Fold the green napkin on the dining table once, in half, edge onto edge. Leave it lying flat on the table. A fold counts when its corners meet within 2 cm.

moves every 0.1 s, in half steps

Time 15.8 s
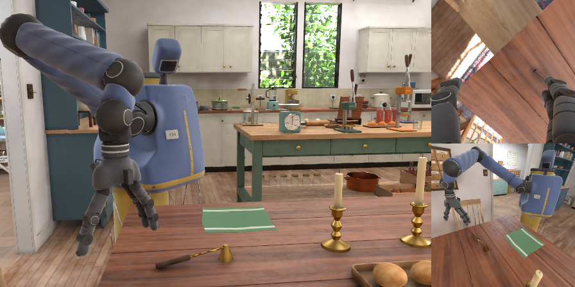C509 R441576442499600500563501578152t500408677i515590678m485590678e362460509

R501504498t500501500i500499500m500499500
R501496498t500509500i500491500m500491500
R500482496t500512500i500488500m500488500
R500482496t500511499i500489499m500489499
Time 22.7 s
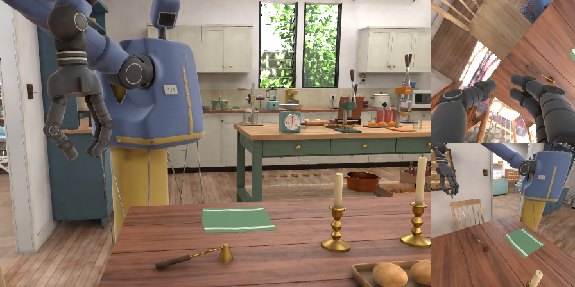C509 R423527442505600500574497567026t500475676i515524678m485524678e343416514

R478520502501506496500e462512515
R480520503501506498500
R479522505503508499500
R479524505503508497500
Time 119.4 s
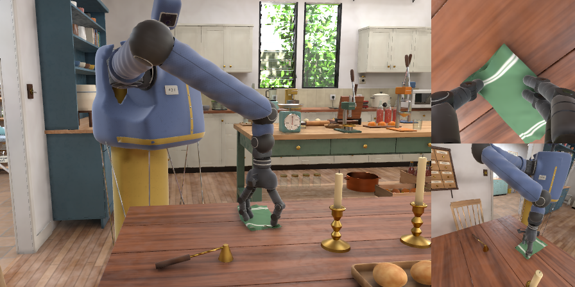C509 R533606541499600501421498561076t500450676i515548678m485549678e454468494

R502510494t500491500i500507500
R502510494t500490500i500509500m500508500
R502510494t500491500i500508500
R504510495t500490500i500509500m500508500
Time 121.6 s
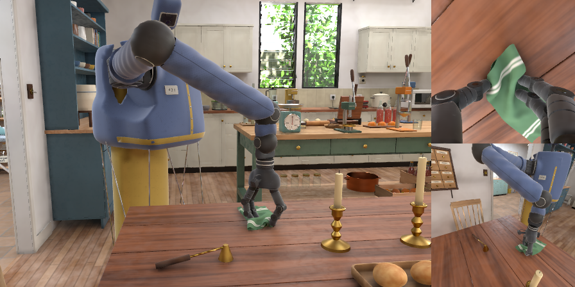C509 R535606540498600501421498561052t500463676i515538678m485537678e454468495

R501512496t500487501i500510501m500511501
Rt500490500i500508500m500509500
R501512498t500490500i500509500m500510500
Rt500491500i500511500m500512500
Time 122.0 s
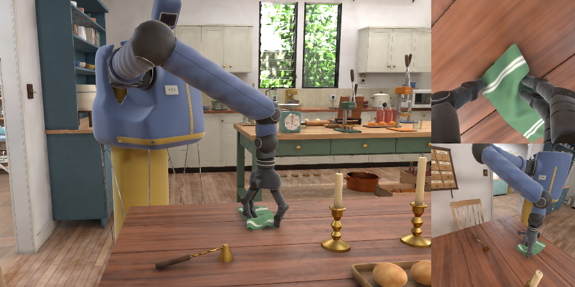C509 R536607539498600501421498561073t500451676i515546678m485546678e455468495

R501512498t500489500i500512500m500513500
R501512496t500489500i500514500m500515500
R501512496t500487500i500512500m500513500
R502512494t500487499i500516499m500516499
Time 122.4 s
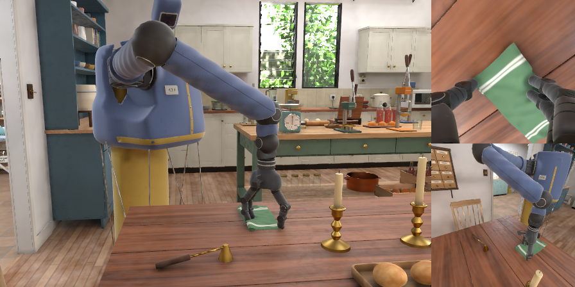C509 R536607539498600501421498561097t500439676i515558678m485559678e455468495

R502510494t500486499i500512500m500511499
R504510495t500486499i500516499m500517499
R504510495t500493500i500508500m500510500
R504506495t500500501i500511499m500511499
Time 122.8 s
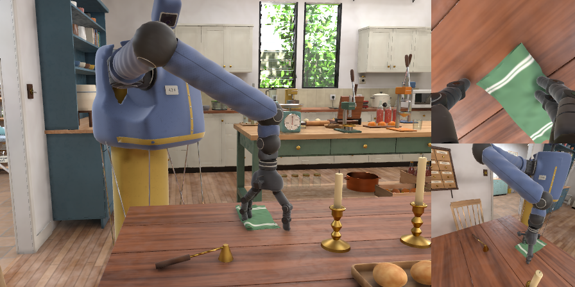C509 R537607538498600501421498561129t500424676i515575677m485576677e456468495

R503500497t500504501i500506499
R501492496t500502501i500499501m500499501
R501482496t500501500i500493501m500493501
R501474496i500492501m500492501
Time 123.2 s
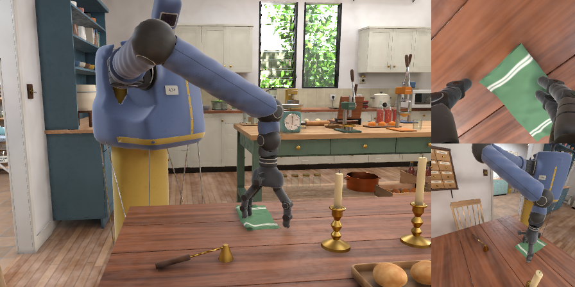C509 R538604538499600501421498561125t500427677i515575677m485575677e455467495

R501470496m500494501
R501470496
R501474498
R500484500
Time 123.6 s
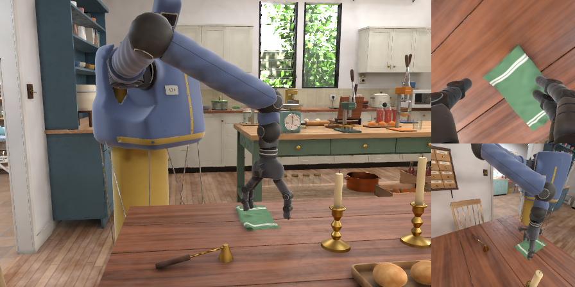C509 R538597538499600501421498561122t500427676i515572678m485571678e453463495

R501496498
hold
hold
R501502498m500501500
R499488497e499480502
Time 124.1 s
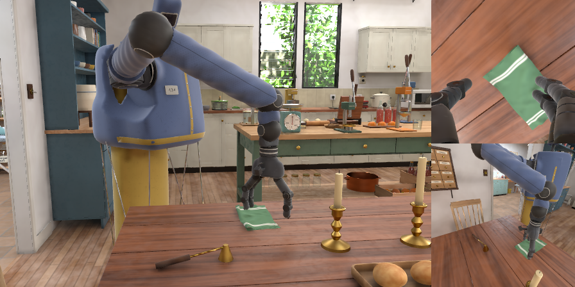C509 R538596538498600501421498561122t500427676i515572678m485571678e453462495

R500468496e495468502
R498444493e490452504
R495428491
R490418487
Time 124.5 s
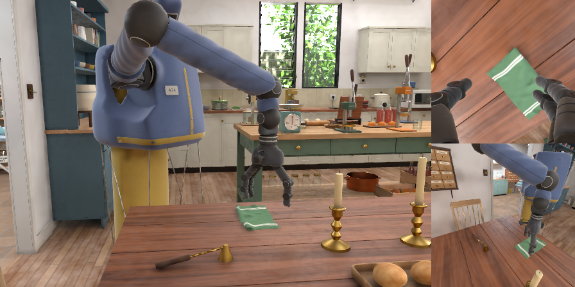C509 R538586537499600501421499561122t500427676i515572678m485572678e449454495

R487424484
R487430480
R487442480
R488458480e481464503
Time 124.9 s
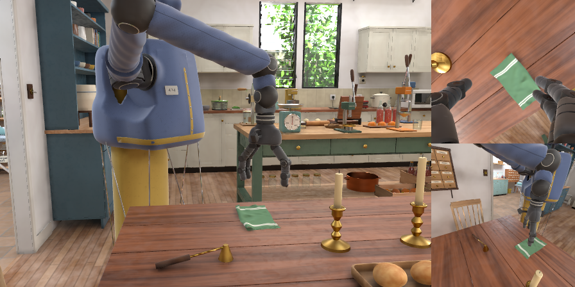C509 R534567534499600501421499561122t500427676i515572678m485572678e442445494

R491478486499500502500
R497490490
R500502496
hold
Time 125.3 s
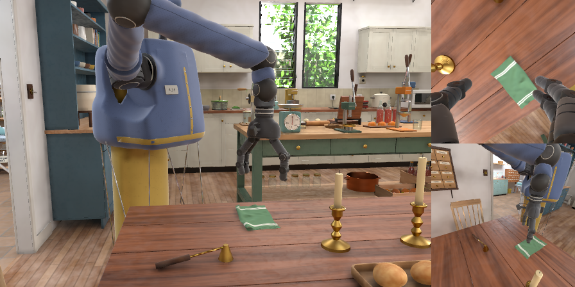C509 R533564532499600501421499561122t500427676i515572678m485572678e440442494

hold
hold
hold
hold
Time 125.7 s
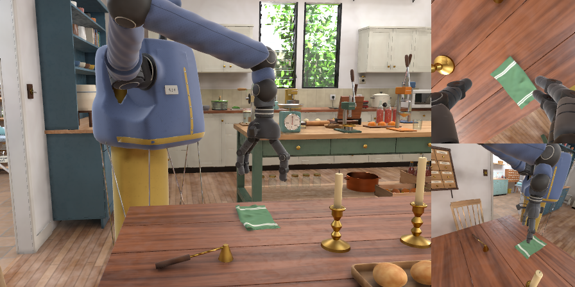C509 R533564532499600501421498561122t500427676i515572678m485572678e440442494

hold
hold
hold
hold
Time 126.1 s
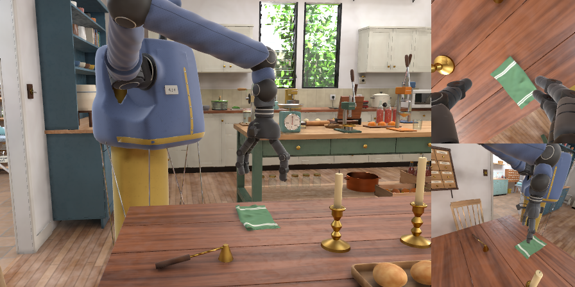C509 R533564532499600501421498561122t500427676i515572678m485572678e440442494

done
